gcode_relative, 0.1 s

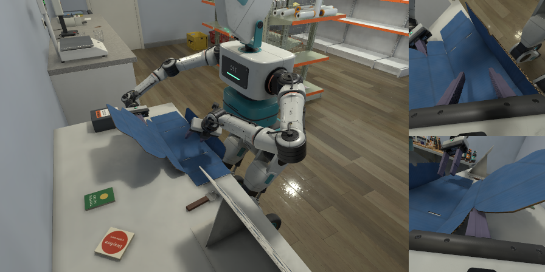R 529 -180 828, -6 97 -24, 99 10 14, 0. L 355 12 843, 8 -66 -75, -87 32 -38, 64. Base. Camera 748 871 1522, -38 -72 -58, -88 47 -1

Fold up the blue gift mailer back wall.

T2 G91 G1 X-1.6 Y3.7 Z-1.3 A-2.3 B2.4 C1.6 S64.0
